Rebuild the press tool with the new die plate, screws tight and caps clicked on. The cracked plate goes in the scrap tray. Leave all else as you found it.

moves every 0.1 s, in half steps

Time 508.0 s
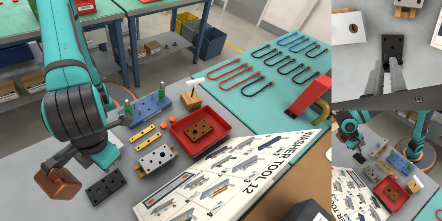C551 R466620293500600499581500442012

R466500480500540500500
R470512483500536500500
R477524488500528500500
R485540495
R493546499
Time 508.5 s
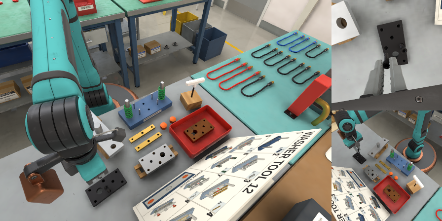C551 R460624289500600500565500424012

R497542502498502501500
R499530503
R499516503
hold
hold
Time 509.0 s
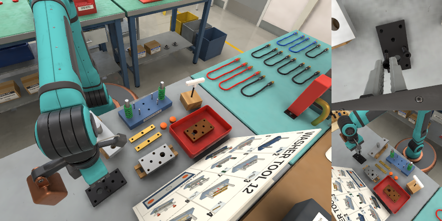C551 R459630289500600499564500423012

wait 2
R501498502
R503502501
R503504501
R501506502
R499506503
R499506503
